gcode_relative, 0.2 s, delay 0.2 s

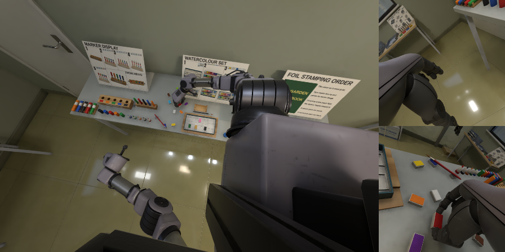R 333 -489 25, 1 -2 -100, 74 68 0, 13, tips 14 26 123, 22 66 125, 5 43 71, -11 41 63, -27 37 57. L 622 -23 60, 0 0 -100, -100 0 0, 96, tips 15 12 123, 26 -105 124, 5 -106 125, -16 -106 122, -40 -102 103. Base. Camera 170 -51 887, 6 -31 -95, -98 -19 0

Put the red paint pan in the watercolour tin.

T1 G91 G1 X-39.5 Y26.3 Z3.1 A-2.7 B-1.8 C9.6 S0.0
T1 M100 (middle) 0.0 0.1 -2.7
T1 M100 (ring) -0.1 1.0 -2.8
T1 M100 (little) -0.1 0.0 -1.6
